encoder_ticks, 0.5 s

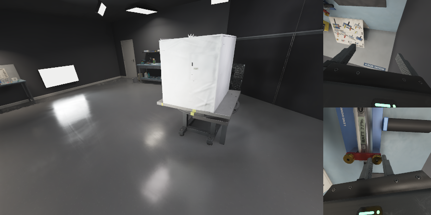R joints 90 -5 -110 95 -71 -2 96, 430 21 80, 0 -1 -100, -100 -7 0, 26. L joints 102 116 -106 118 -30 20 71, 394 531 271, 77 -45 -46, 50 87 0, 110. Torso joints 822. Base. Camera -587 7 746, -83 -37 -41, -38 92 -6
3070,1988,797,3133,1246,2026,3146,26,3206,3367,842,3395,1706,2278,2851,110,822,0,0,2048

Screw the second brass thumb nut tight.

3064,1992,803,3132,1239,2022,3450,0,3206,3367,841,3395,1708,2277,2851,110,823,0,0,2048
